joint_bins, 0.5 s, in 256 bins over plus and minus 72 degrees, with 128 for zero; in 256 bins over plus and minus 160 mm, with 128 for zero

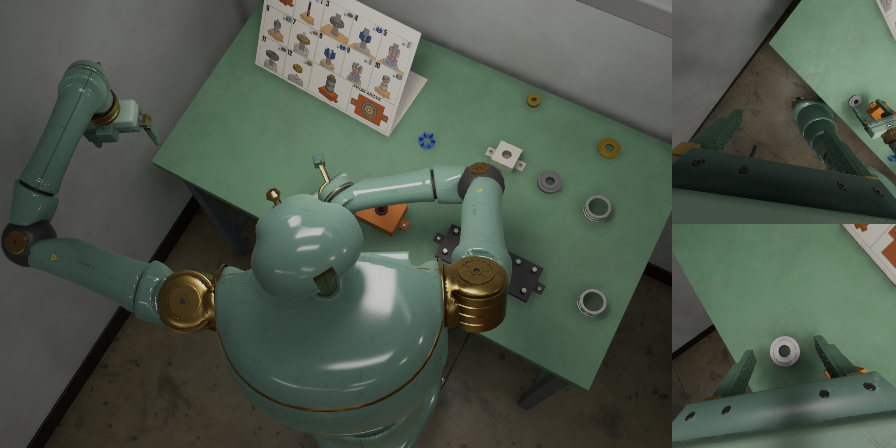R joints 61 13 -98 103 52 -80 -93, 392 64 934, 41 31 -86, 60 -80 0, 82. L joints 107 74 -82 103 153 -141 85, 394 419 1250, 0 0 -100, 0 -100 0, 110. Torso joints 448. Base. Camera -265 -117 2548, 34 8 -94, 0 -100 -9

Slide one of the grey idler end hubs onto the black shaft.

123 125 125 117 119 139 123 189 128 128 128 128 128 128 128 255 128 128 128 128
